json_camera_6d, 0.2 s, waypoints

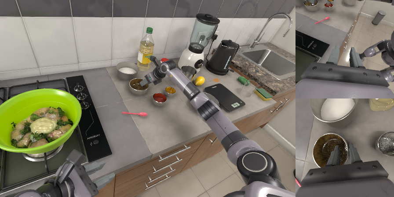R -18 -95 965, -57 29 77, 67 -38 64, 31. L -121 205 455, 46 7 89, 68 61 -40, 34. Camera 624, 17 -71 -68
{"right": {"position": [-0.018, -0.095, 0.965], "rotation": [-0.479, -0.877, -0.022, 0.666, -0.380, 0.641], "gripper": 0.031}, "left": {"position": [-0.121, 0.205, 0.455], "rotation": [0.573, -0.786, -0.231, 0.679, 0.614, -0.403], "gripper": 0.034}}

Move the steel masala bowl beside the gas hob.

{"right": {"position": [-0.019, -0.094, 0.967], "rotation": [-0.478, -0.878, -0.023, 0.668, -0.380, 0.640], "gripper": 0.027}, "left": {"position": [-0.121, 0.205, 0.455], "rotation": [0.573, -0.786, -0.232, 0.680, 0.614, -0.402], "gripper": 0.034}}
